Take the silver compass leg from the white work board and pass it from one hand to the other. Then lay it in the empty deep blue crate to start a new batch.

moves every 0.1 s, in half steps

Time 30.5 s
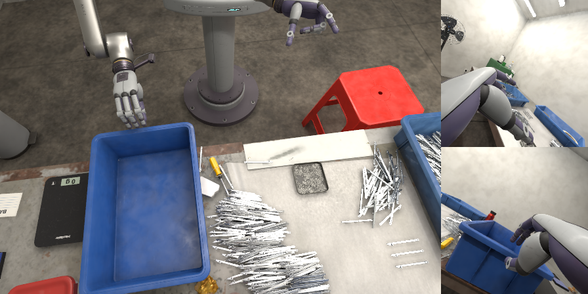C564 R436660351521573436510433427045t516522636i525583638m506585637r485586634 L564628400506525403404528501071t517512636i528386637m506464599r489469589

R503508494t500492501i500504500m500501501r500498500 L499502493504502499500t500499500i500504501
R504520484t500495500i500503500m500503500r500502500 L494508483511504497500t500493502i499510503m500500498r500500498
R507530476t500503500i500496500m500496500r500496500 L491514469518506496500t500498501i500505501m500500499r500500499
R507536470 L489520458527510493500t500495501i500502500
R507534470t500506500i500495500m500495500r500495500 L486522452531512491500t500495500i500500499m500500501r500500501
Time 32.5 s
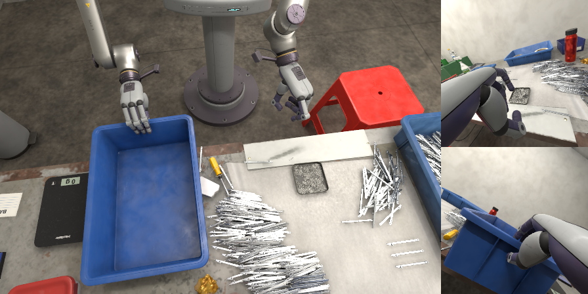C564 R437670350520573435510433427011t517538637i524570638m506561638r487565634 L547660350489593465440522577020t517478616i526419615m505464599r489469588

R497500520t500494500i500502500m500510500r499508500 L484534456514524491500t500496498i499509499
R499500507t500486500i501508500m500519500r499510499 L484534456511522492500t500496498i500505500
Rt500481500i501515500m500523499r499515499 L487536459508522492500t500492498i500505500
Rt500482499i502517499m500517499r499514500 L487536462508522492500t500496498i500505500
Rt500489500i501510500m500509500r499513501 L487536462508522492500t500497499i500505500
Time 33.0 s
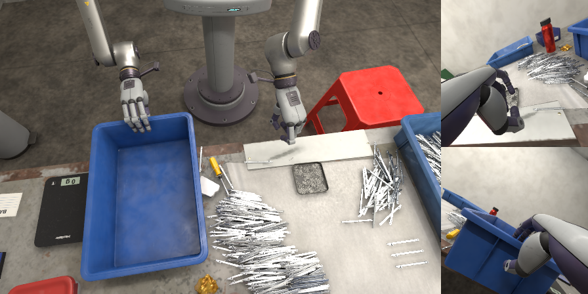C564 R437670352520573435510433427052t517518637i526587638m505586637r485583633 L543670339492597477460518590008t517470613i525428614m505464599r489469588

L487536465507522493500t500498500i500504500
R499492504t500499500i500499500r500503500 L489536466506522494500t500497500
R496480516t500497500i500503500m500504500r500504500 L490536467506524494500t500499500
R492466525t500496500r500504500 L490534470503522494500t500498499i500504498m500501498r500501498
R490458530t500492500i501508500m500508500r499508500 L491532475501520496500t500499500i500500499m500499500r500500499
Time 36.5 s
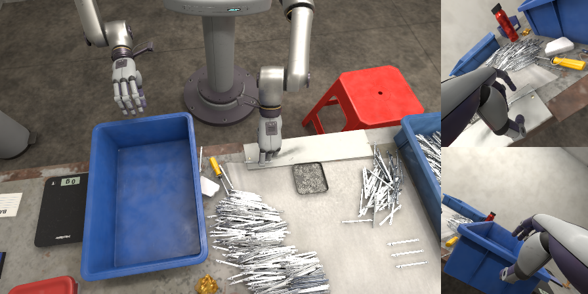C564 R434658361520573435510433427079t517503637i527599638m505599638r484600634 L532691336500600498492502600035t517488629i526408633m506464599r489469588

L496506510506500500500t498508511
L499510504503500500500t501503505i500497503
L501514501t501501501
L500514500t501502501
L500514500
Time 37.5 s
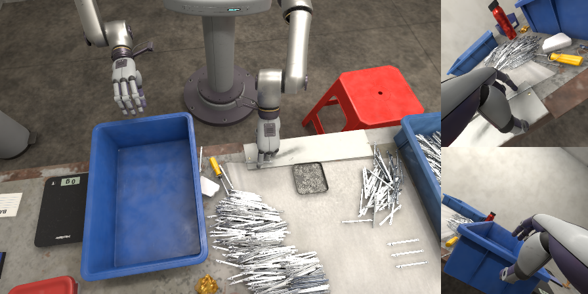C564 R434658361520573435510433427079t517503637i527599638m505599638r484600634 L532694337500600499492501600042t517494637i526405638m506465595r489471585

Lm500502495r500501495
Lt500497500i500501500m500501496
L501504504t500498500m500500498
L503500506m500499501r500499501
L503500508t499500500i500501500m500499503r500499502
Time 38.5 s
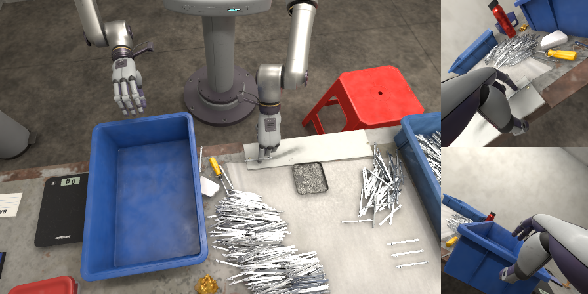C564 R434658361520573435510433427079t517503637i527599638m506599638r484600634 L533694342500600499492501600044t517494637i527403638m505464597r489470586

L500500520
L500500517
L500500511
L500498506
L500494503
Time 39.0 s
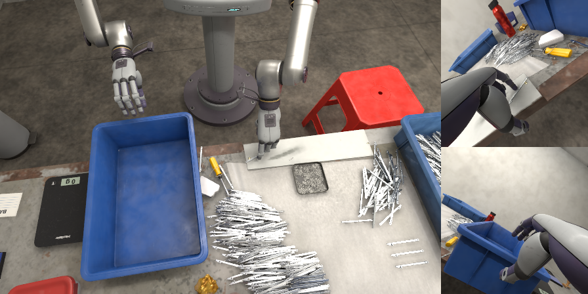C564 R434658361520573435510433427079t517503637i527599638m505599638r484600634 L533694345500600500492500600045t517495637i527403638m506464598r489469588

L500490497t500498500i500502500
L503486492t500496496i500504496
L504484487t500494492i499507490
L507486482t501490484i500511480
L508494477t500489483i499512480
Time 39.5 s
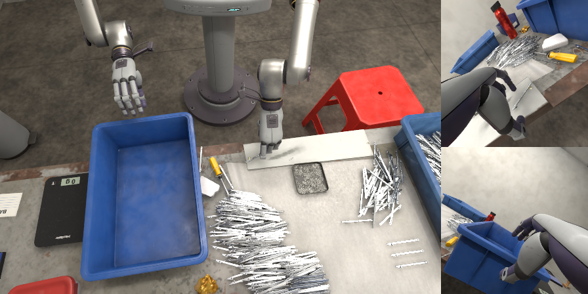C564 R434658361520573435510433427079t517503637i527599638m506599638r484600634 L534690342500600500492500600028t517484625i526414623m505464598r489469588

L510502476t500488487i499511487
L508510477t499490492i499510495
L507512482t500490496i499509499
L504512487t500492497
L501510493t500498499i499505500
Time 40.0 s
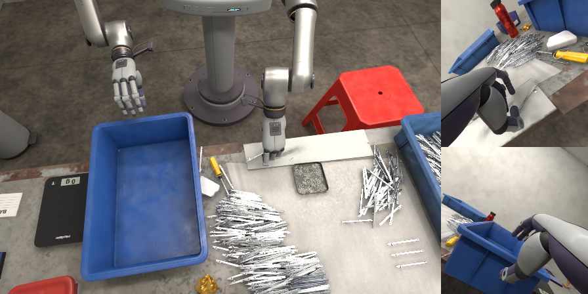C564 R434658361520573435510433427079t517503637i527599638m505599638r484600634 L536692337500600500492500600006t517469613i525428614m506464598r489469588

L500506494t500499500
Lt500499500
Lt500501499i500501499
Lt501499499i500503498m500501498r500501498
Lt500499500i500500499m500500501r500500501
L500500500500498500500t500499500i500501500m500500499r500500499
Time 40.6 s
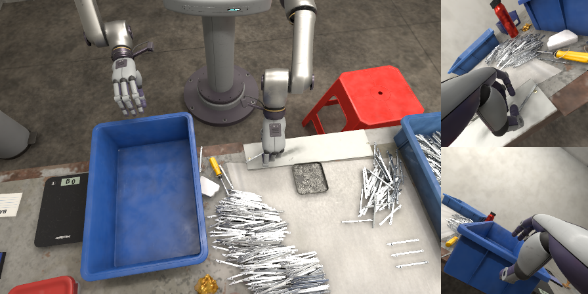C564 R434658361520573435510433427079t517503637i527599638m506599638r484600634 L536693337500600500492500600003t517468613i525432613m505464598r489470588

L500500500500490500500t500499500i500499501m500500501r500500501
L497502503500482500500i500499501
L496502504500474500500r500500501
L496502504500468500500
L497502503499464499500
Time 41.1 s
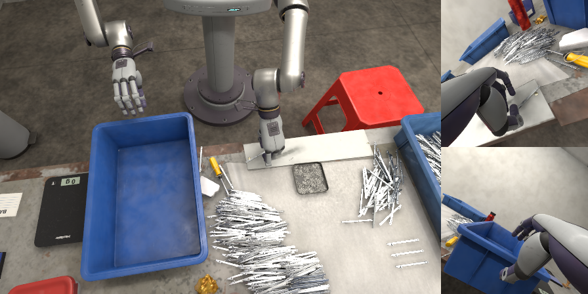C564 R434658361520573435510433427079t517503637i527599638m505599638r484600634 L535693337499600499470500595003t517467612i525431614m506464599r489470588

L499508504499466499500
L499524504500478497500
L499538501501492499500
L499538501500498500500
L500526500
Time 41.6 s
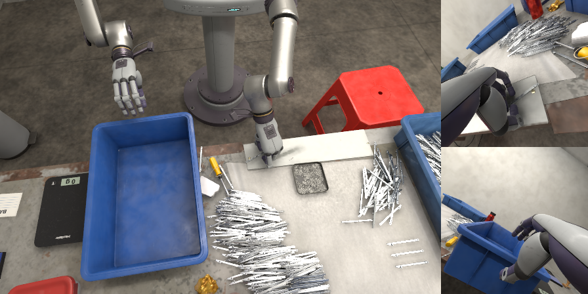C564 R434658361520573435510433427079t517503637i527599638m505599638r484600634 L535700338500600499456501590002t517467612i525432613m506464599r489470588

L500514500
L500514503t500500501
hold
Li500498502
R500500500 L500512503t500501502
L500506503
L500500503t500498502i500501502
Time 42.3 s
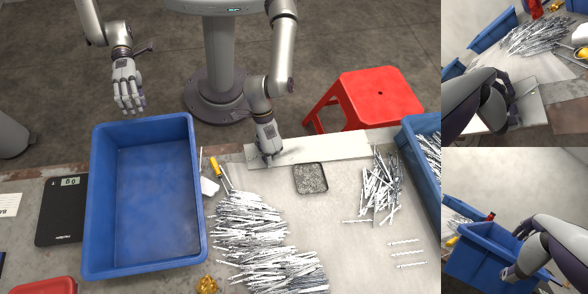C564 R434658361520573435510433427079t517503637i527599638m506599638r484600634 L535700338500600499456501590001t517466612i525432613m505464599r489470588

Lt500496501i500504501
L500500500i500505500
Lt500496499i499505500
Li499505500
Li499505500
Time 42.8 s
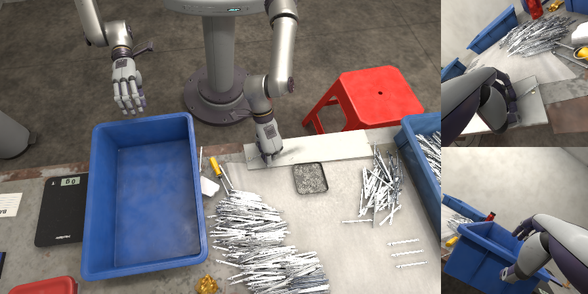C564 R434658361520573435510433427079t517503637i527599638m505599638r484600634 L535700338500600499457501590000t517461613i524439614m505464599r489470588

Lt500498500i499505500
Lt500497500i499505500
Lt500499500i500500499
Lt500499498i500501498m500501497r500500498
Lm500502495r500501495
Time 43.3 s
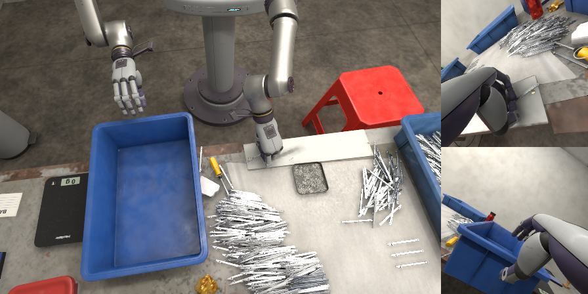C564 R434658361520573435510433427079t517503637i527599638m506599638r484600634 L535700338500600499457501590000t517460612i524442613m506465597r489470587

Lt501498499i500502500m500502495
Lm500502495r500501495
Lm500502495r500501495
Lt500499499i500502499m500501496r500501495
Lm500500496r500500496
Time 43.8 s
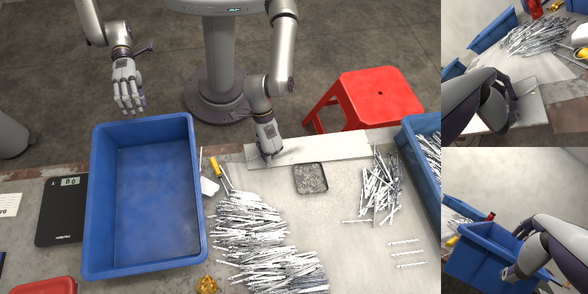C564 R434658361520573435510433427079t517503637i527599638m506599638r484600634 L535699338500600499457501590000t518459613i524443614m505467589r489471578

hold
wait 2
L500494500
L500488500
L500484500
L500482500
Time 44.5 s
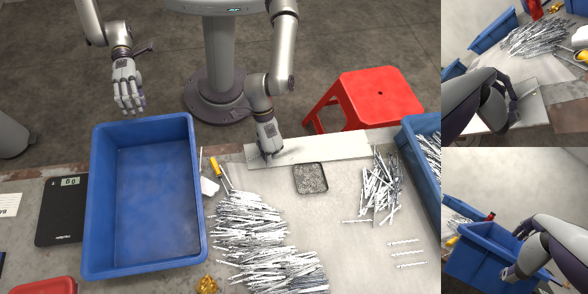C564 R434658361520573435510433427079t517503637i527599638m505599638r484600634 L535697338500600499457501590000t518459613i524442614m505467587r489471577

L500478500
L500478500t500499500i500502500m500500499
L500476500
L500476500t500499500
L500484500t500498499i500502499
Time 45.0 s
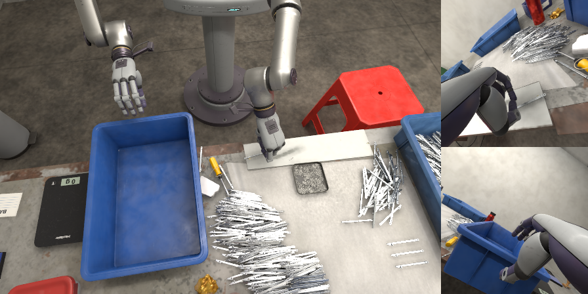C564 R434658361520573435510433427079t517503637i527599638m505599638r484600634 L535691338500600499457501590000t518458612i523445614m506467587r489471577

L500494500
hold
hold
L490512499500506500500
L482524496500512500500t500501501i500498500m500500503r500500502
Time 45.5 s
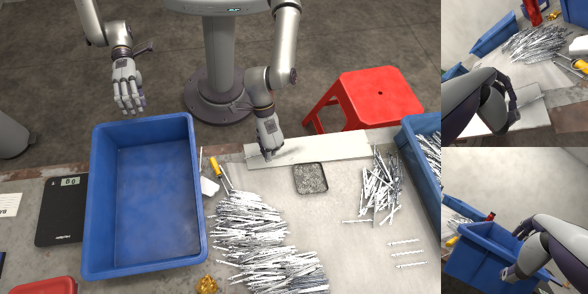C564 R434658361520573435510433427079t517503637i527599638m506599638r484600634 L533692338500600499460501592000t518457612i523445614m505467587r489471577

L484534496500510500500t500505502i501491500m500498508r500499507
L492536497500506500500t499506499i501487500m500497510r500498509
L496530499t500508500i501489500m500497508r500499508
L500520500
Lr500500502
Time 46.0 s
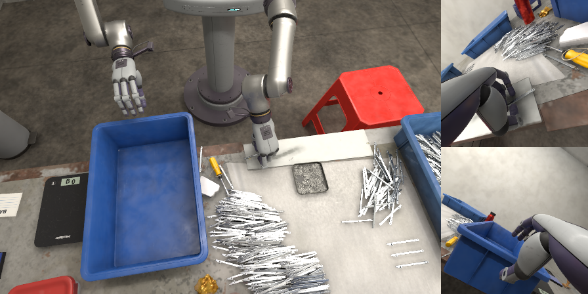C564 R434658361520573435510433427079t517503637i527599638m506599638r484600634 L531700337500600499463501593002t517467613i525431614m506464598r489470588

L500504500m500500501
hold
hold
Lt500497500i500502501
Lt500495500i500504501
Li500505500
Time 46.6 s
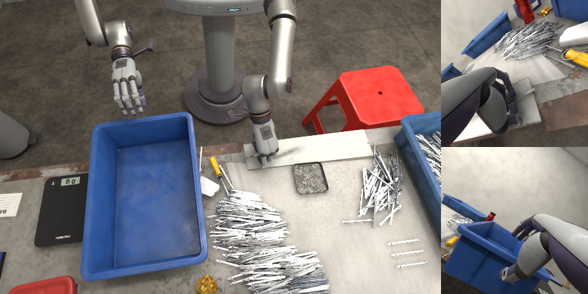C564 R434658361520573435510433427079t517503637i527599638m506599638r484600634 L531700337500600499463501593000t518464613i524434614m505464599r489470588

Li500505500
Lt500498500i500505500
Li500505500
Lt500498500i500505500
Lt500497500i500505500
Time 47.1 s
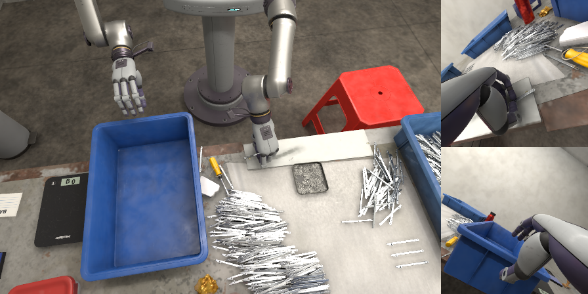C564 R434658361520573435510433427079t517503637i527599638m505599638r484600634 L531700337500600499463501593000t518460613i524442614m506464599r489470588

Lt500496500
Lt500500499i500500499m500500499r500500499
Lt500499498i500501498m500502495r500501496
Lt500498498i500503498r500502495
Lm500502495r500501495
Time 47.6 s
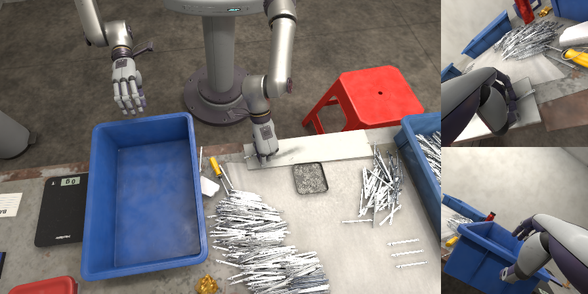C564 R434658361520573435510433427079t517503637i527599638m506599638r484600634 L531700337500600499463501593000t517459612i524443613m506465594r489471584

Lm500502495r500501495
Lm500502495r500501496
Lm500501496r500500496
L500498500m500500497r500500497
L500494500
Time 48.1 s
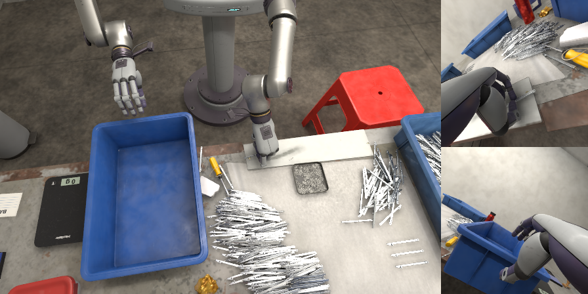C564 R434658361520573435510433427079t517503637i527599638m505599638r484600634 L531699337500600499463501593000t517459613i524444614m506467588r489471578

L500488500
L500484500
L500480500
L500478500
L500478500
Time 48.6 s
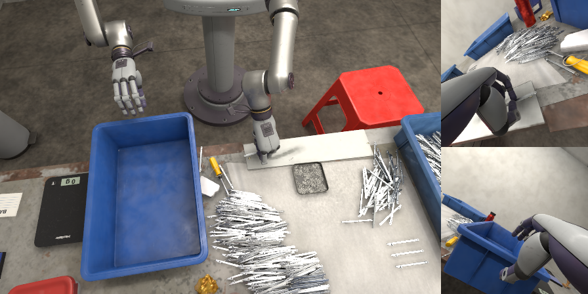C564 R434658361520573435510433427079t517503637i527599638m506599638r484600634 L531694337500600499463501593000t517458612i524443614m506467587r489472577

L500480500
L500486500
L500496500
hold
hold
R500498497501498496500 L497482497499500496500
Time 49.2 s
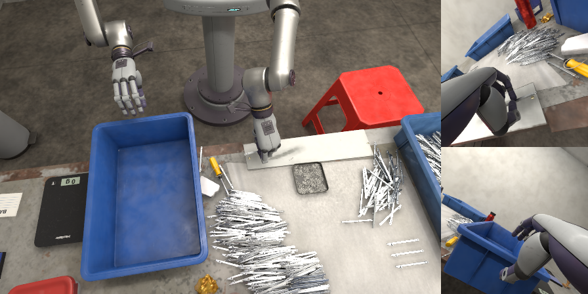C564 R434657361521573435510433427079t517503637i527599638m505599638r484600634 L532692337501600499463501593000t517458612i524443614m505467587r489472577

R500494497504498490500 L494466494494502492500
R500492497508498486500 L490466490489502483500
R501492496510498484500 L490476487483504475500
R501492496511500480500 L486482486480506472500
R504490496513500479500 L490480484479506473500
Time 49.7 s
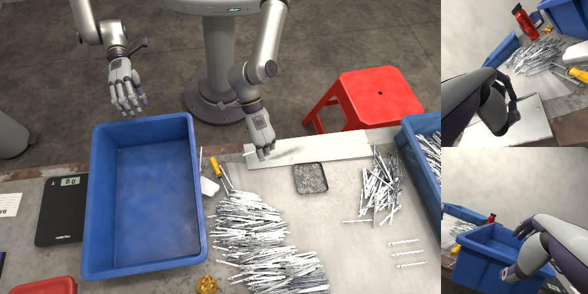C564 R435655360533574442501438422080t517503637i527599638m506599638r484600634 L530684333519597485469521593000t517458612i524443614m505467587r489472577

R503488494513498479500 L489480483477508475500
R504488496513498479500 L489476480476508473500
R503490497514500480500 L489476480476510476500
R503490494514502480500 L487476482476512476500
R503488494514502480500 L487474479475514477500
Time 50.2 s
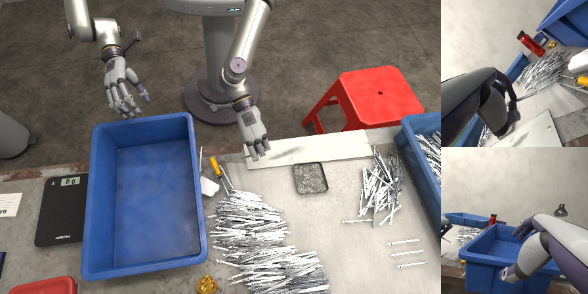C564 R436652359548572451489449414080t517503637i527599638m506599638r484600634 L527677327537584461486547587000t517458612i524443614m506467587r489472577

R501490496514502480500t500501500i500499500m500499500r500499500 L484474479476516479500
R501490496514502480500t500504500i500497500 L483472477476518482500t501499501i500503498
R501490496514502483500t500502500i500498500m500498500r500498500 L477472477476520482500
R503490494514504483500t500504500i500497500r500498500 L477472477477520483500
R503490494514504483500t500511500i499493500m500495500r500496500 L475470480477522486500
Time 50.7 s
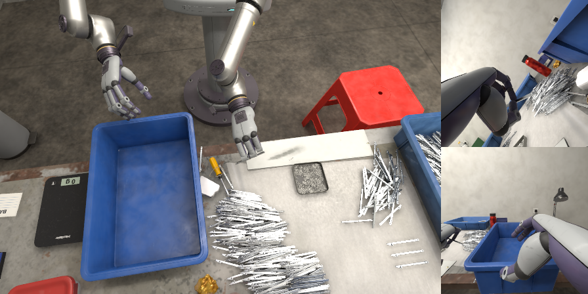C564 R437650358560568459479464409073t517507637i527596638m505598638r484598634 L522668320540566437510565575000t518459614i523444614m505467587r489472577

R503492494514504483500t500501500i500499500m500499500 L470470482479524487500
R504490496514504483500t500508500i500494500m500496500r500496500 L466470480479526487500t500498498i500503498
R504490496514504483500t500498500i500501500m500498500r500498500 L463472483479528490500
R503490497514504483500t500500499i500499500m500497500r500498500 L460472486480530492500
R501490496514504483500t500498500m500498500r500498500 L459470487483532492500
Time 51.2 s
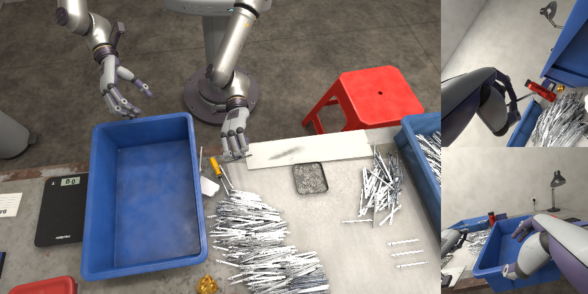C564 R438647357570562465471480406065t517511637i526592638m505593638r484594634 L511659315526550417535575556000t518459613i523444614m505467587r489472577

R503490494514504483500t500502500i500498500m500497500r500498500 L458472492484532493500
R506492494516504484500t500504500m500499500r500497500 L455474497486532494500
R504490496516504484500t500511499i500494499m500497499r500496500 L452474500487534496500
R504490496516506484500t500501500i500499500m500499500 L452474503490534496500
R504490496514506486500t500507500i500495500m500496500r500497500 L452474506490534496500
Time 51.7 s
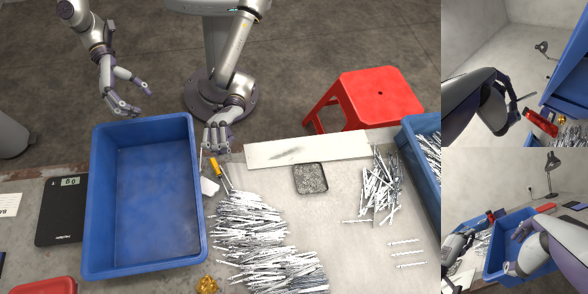C564 R440644356578555470466498406055t517517637i526588638m505590638r485589634 L496652314501539408552578534000t518459613i523444614m506467587r489472577

R506490494516504484500t500498500i500498500m500498500 L452474511492534494500
R506488494516504484500t500503500i500498500m500499500r500497500 L451476516493534496500
R506488494517506486500t500510499i500494500m500497500r500497500 L452476520494536494500
R506488494518506484500t500501500i500497500m500495500r500496500 L453474524494536494500
R506488494518506484500t500503500i500497500m500497500 L453474527497536494500
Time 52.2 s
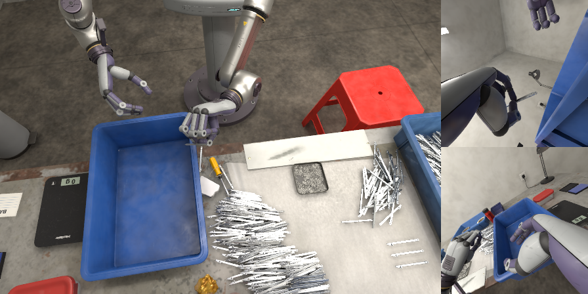C564 R442640355585547475463518409043t517523636i525582638m505584638r485584634 L481645320473535410564576510000t518459613i523444614m506467587r489472577

R504490496518506487500t500497500r500498500 L452476531499534493500
R507490496518504487500t500501500m500499500r500498500 L456476535499534493500
R506490494520506486500t500508499i500495500m500497500r500497500 L458476540500536492500
R506490494520506486500t500500501i500498500m500496500 L459478544500534489500
R506490494520506486500t500506499i500496499 L460478545501532487500
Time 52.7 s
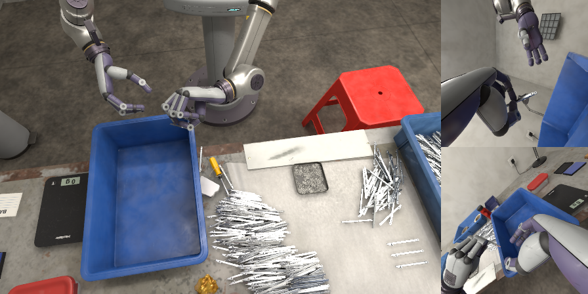C564 R443637353589539478462540416037t517526637i525579638m506581638r486581634 L468639332450539423571570489000t518459613i523444614m505467587r489472577

R508494494518508487500t500496500i500501500 L466480542501530490500
R514496494516506490500t500497500 L472482540501528490500
R524502493511504494500 L479486533501522490500
R533508493507502496500 L484488524500514492500
R533510493 L493492513500508497500
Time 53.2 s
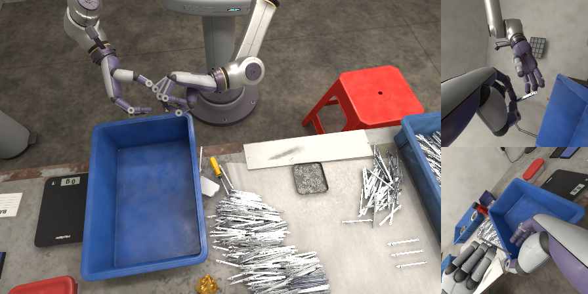C564 R449637352591535479463552423039t517524637i525579638m505580638r486581634 L461635341440545434573564476000t518459613i523444614m506467587r489472577

R527510493
R516504496
hold
R500500500
hold
Rt500501500i500498500m500498500r500498500
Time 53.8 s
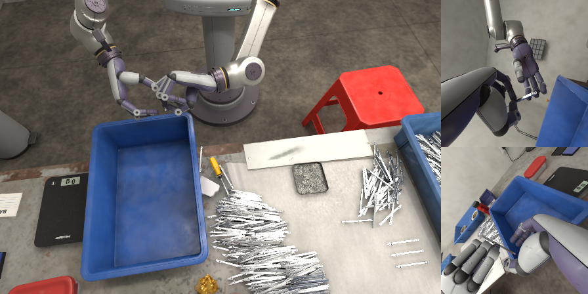C564 R452638351591535479462552423039t517524637i525579638m505580638r486581634 L461635341439544435573564475000t518459613i523444614m506467587r489472577

R501502499500502503500t500505500m500499500
R503502497500504508500t500501500i500499500m500498500r500497500
R506502497499504513500m500499500r500496500
R506502497497504514500t500506499i500496500m500497500r500495500
R507502496496506513500t500501500i500499500m500498500r500498500
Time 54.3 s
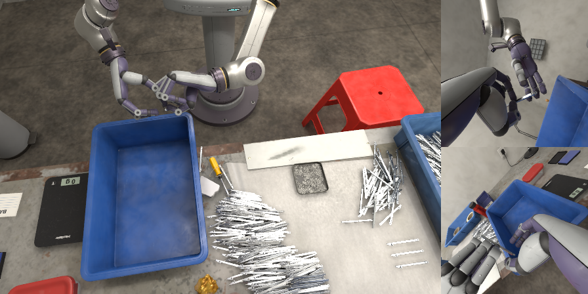C564 R453639350587543475455547424031t517528636i525576638m506577638r486575634 L461635341439544435573564475000t518459613i523444614m505467587r489472577

R510502496497504511500t500505500i499494500m500495500r501494500
R513506496t500502500i500496500
R513508496500502503500t500503500i500496500m500496500r500495500
R510506496t500503500i500496500m500496500
Ri500496500m500496500
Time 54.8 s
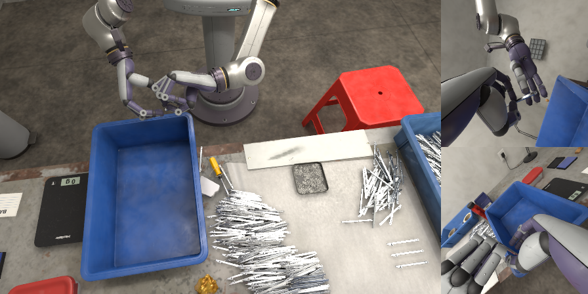C564 R456641349584547473452544424021t517532636i524570638m506570638r487569634 L461635341439544435573564475000t518459613i523444614m505467587r489472577

Rt500503500m500497500
Rt500501500i500499500m500499500
Rt500508498i500495499m500498499
R499498501t499500500i500501500m500501500
Rt500506499i500497499m500498500r500495500
Rt500498502i500500501m500499501r500497500
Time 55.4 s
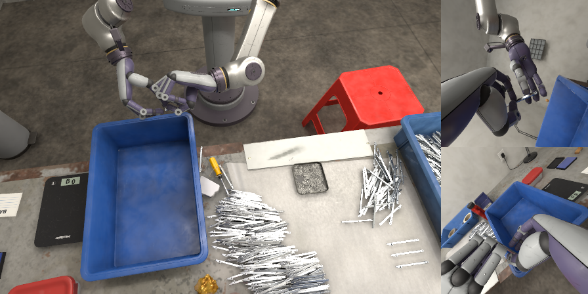C564 R455640349584547473452544424012t517538636i524566637m506567637r487566634 L461635341439544435573564475000t518459613i523444614m506467587r489472577

Rt500501501i500497501m500496501r501494500
Rt500502501i500497501m500496500r501494500
Rt500505500i500495500m500495500
Rt500505500i499494500m500494500r500495500
Rt500505500i499494500m500495500
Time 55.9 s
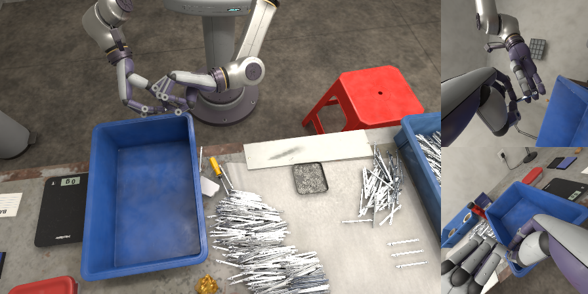C564 R455640349584547473452544424002t517541637i523560639m506560638r488558634 L461635341439544435573564475000t518459613i523444614m505467587r489472577

Rt500503500i500497500m500495500
Rt501510496i500494497m500498498r500497500
Rt502520492i499489495m500496497
Rt503526488i499485493m500494496
Rm500493496
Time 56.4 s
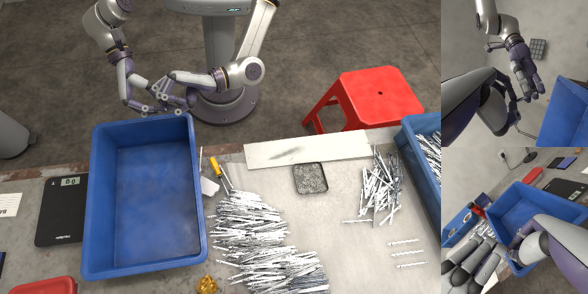C564 R455640349584547473452544424000t517544636i523559638m506560638r488555634 L461635341439544435573564475000t518458613i524444614m506467587r489472577

Rt503524490i499484493m500492496r500499500
Rm500491496
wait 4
Lt500499499i500501499
Lt499500500i500501500
Lt500501500i500499500
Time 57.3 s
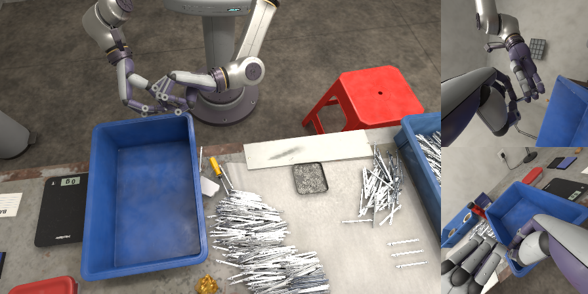C564 R455640349584547473452544424000t517544636i523559638m505560638r488554634 L461635341439544435573564475000t518458613i524444614m506467587r489472577

Lt500502500i500498500
Lt500503500i500497500
Lt500507500i501491500m500499505r500499505
Lt500507500i501490500m500498508r500499508
Lt500503500m500498508r500498508
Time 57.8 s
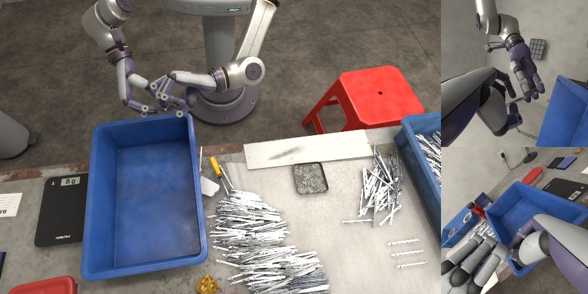C564 R455640349584547473452544424000t517544636i523559638m506560638r488554634 L461635341439544435573564475000t517465613i524435615m506466592r489471582

Lm500498506r500499505
Lr500499503
Rt502523490m500491495 L507496507t500505501i501495500m500499502
L518488521
L533478535t500504500r500500501
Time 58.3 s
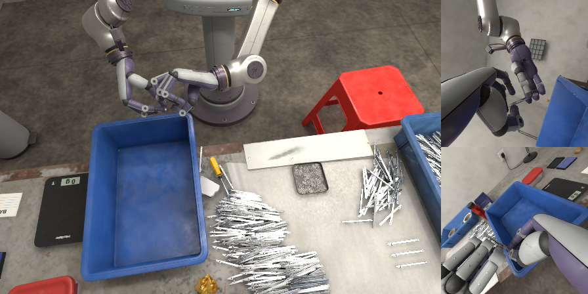C564 R455640349584547473452544424000t517544636i523559638m506559638r488554634 L463634343439544434573564475007t517470614i525428615m506464598r489469587

L545474548t500505501i501494500
R499500499499498504500 L552476555i501496500
R497500497496492510500 L555480558t500507503i501492500
R497502497496486516500 L557482559t500503501i500497500
R497504494496484524500 L557482562t500507502i501493503
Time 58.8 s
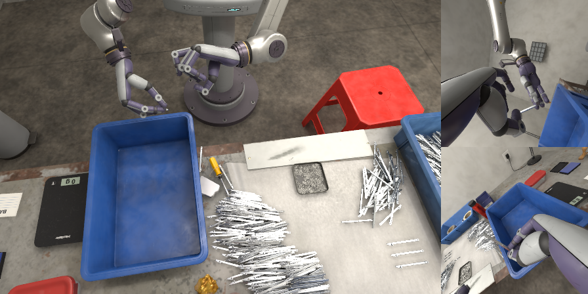C564 R455641348582552477453539421000t517544636i523559638m506559638r488554634 L477628358439544434573564476019t517477616i526420615m505464598r489470588

R497506494494482528500 L554484562t500504501i500497501
R499508496494480528500 L555484561t500509509i501492512
R497508494496480530500 L552484558t500506507i500495509
R497508494497480531500 L544488549t499507512i500491517
R497508494497482531500 L534490540t499503505i500496507
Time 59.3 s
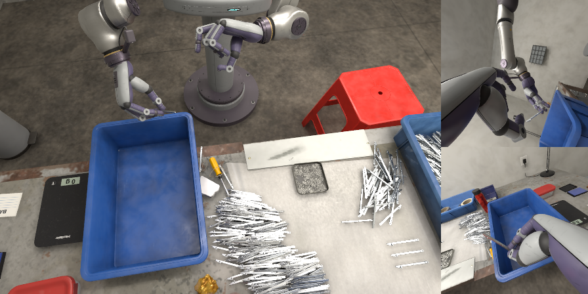C564 R453644348568573489460524411000t517544636i523559638m505559638r488554634 L492624374439544434573564476033t517487626i526410629m505464598r489470588

R497508494496482530500 L527492530t500505509i500496509
R494508494496482530500 L516494518t500511508i501490505
R496508493497482531500 L507498507t500516506i501486504
R496506490497484531500 Lt499517502i502483501
R494506489496484533500 Lt503513499i501488499
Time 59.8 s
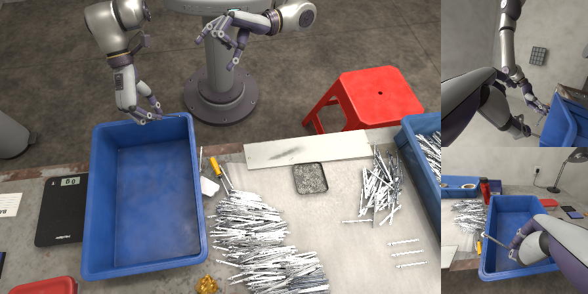C564 R451647346545589497471512405000t517544636i523559638m506559638r488554634 L496622379439544435573564475060t516505637i528392639m506464598r489470588

R494508489494484531500 Lt500507499
R496508487494484531500
R494508486494482531500
R496514484494482531500
R496516482493482533500
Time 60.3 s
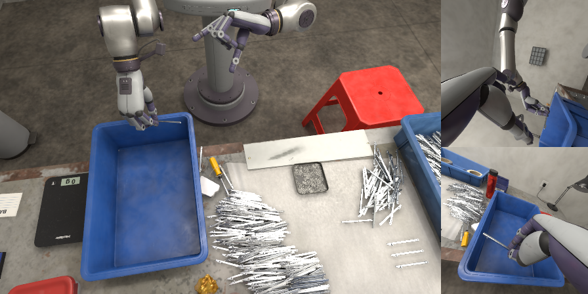C564 R448649343517599498485501401000t517544636i523559638m506559638r488554634 L496622379439544435573564475071t517512636i528386638m506464598r489470588

R499522482493482530500
R499528482493482530500
R500538480494480531500
R500544480496480530500t503522491i499483493
R501550482496480527500
